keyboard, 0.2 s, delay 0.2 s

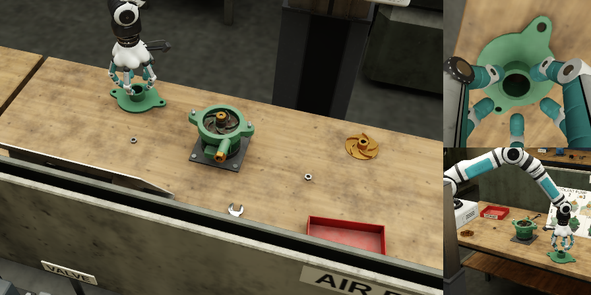R -243 1020 1113, 0 100 0, -72 0 -70, 55, tips 0 -35 146, 34 -11 147, 21 29 146, -21 29 147, -35 -11 146. Base. Camera 1090, 1 76 65, 100 -1 0

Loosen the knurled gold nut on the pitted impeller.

> d12 r31 s9 e18 x17 thumb 0 2 0 index -3 1 0 middle -1 -2 0 ring 2 -2 0 little 1 0 0
